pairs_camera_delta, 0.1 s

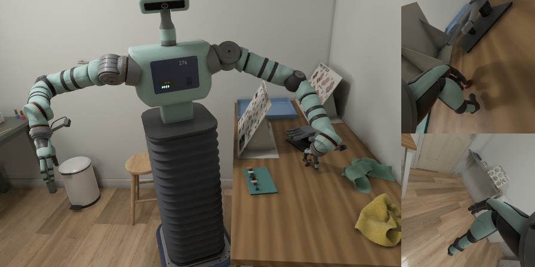R -484 124 904, 8 90 42, 27 39 -88, 81, tips 13 -10 103, 18 89 104, 3 90 105. L 471 143 1181, 8 90 42, 29 38 -88, 15, tips 14 -20 90, 14 -59 91, 5 -36 62. Base. Camera 676, -8 -90 -42

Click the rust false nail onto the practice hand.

R: position x=+0 y=+0 z=+0 thumb thumb_x=+0 thumb_y=+0 thumb_z=+0 index index_x=+0 index_y=+0 index_z=+0 middle middle_x=+0 middle_y=+0 middle_z=+0 | L: position x=+0 y=+0 z=+0 grip=+1 thumb thumb_x=+0 thumb_y=+1 thumb_z=+0 index index_x=+0 index_y=+0 index_z=+0 middle middle_x=+0 middle_y=+0 middle_z=-1 | base forward=+0 left=+0 turn_left=+0.0
